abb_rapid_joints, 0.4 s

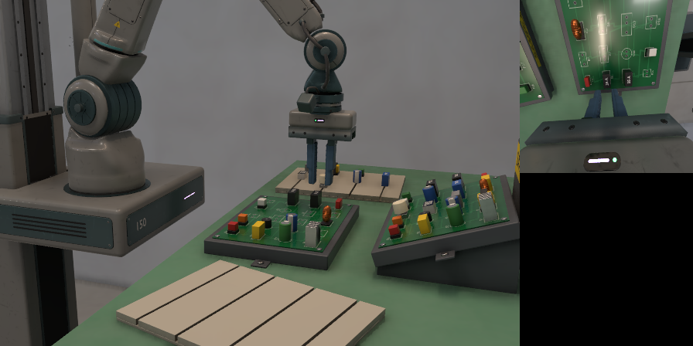R joints 6 20 15 120 -7 41 -76, 474 49 72, 0 0 -100, -100 0 0, 19. Torso joints 440. Camera 699 -937 327, -32 92 -24, 94 33 1
MoveAbsJ [6.3,19.9,15.0,120.2,-7.3,40.9,-76.4], vmax, fine, tool0;
g_MoveTo 18.7;
Set_torso [440.4];

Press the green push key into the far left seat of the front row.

MoveAbsJ [-4.2,22.7,16.8,114.2,-8.8,44.4,-63.9], vmax, fine, tool0;
g_MoveTo 27.7;
